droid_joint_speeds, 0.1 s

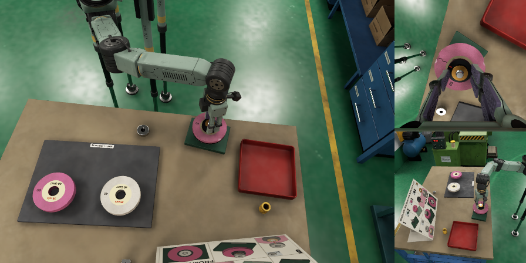R joints -28 109 -87 53 -76 104 -37, 583 532 117, 0 0 -100, 87 50 0, 46. Torso joints 578. Camera 1104 543 951, -49 -5 -87, -22 97 7

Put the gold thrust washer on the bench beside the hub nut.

[0.00, 0.00, 0.00, 0.03, 0.01, 0.00, 0.03, 0.95, 0.000]
